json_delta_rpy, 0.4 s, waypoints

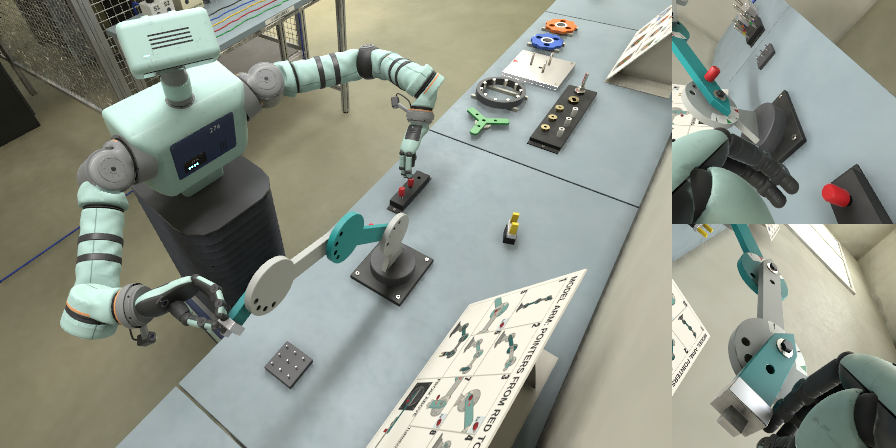R 664 -301 298, 99 11 0, -10 95 31, 3, tips 12 32 104, 18 47 105, 4 47 105. L 556 309 105, 10 2 -99, -34 94 -1, 29, tips 13 -18 104, 18 -60 106, 3 -60 106. Base. Camera 1019 -381 831, -49 45 -75, 72 69 -6

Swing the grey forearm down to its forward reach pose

{"right": {"position": {"x": 1.2, "y": -4.5, "z": -45.8}, "rotation": {"roll": 7.5, "pitch": 0.9, "yaw": 0.1}, "grip": 0.04, "thumb": {"thumb_x": -0.1, "thumb_y": 0.1, "thumb_z": 0.0}, "index": {"index_x": 0.4, "index_y": 1.3, "index_z": 0.5}, "middle": {"middle_x": 0.0, "middle_y": -0.6, "middle_z": 0.2}}, "left": {"position": {"x": -4.0, "y": 19.2, "z": -37.4}, "rotation": {"roll": -1.3, "pitch": 6.2, "yaw": 0.6}, "grip": 0.37, "thumb": {"thumb_x": 0.1, "thumb_y": 0.6, "thumb_z": 0.5}, "index": {"index_x": 0.0, "index_y": 0.1, "index_z": 0.0}, "middle": {"middle_x": 0.0, "middle_y": -0.1, "middle_z": 0.0}}}
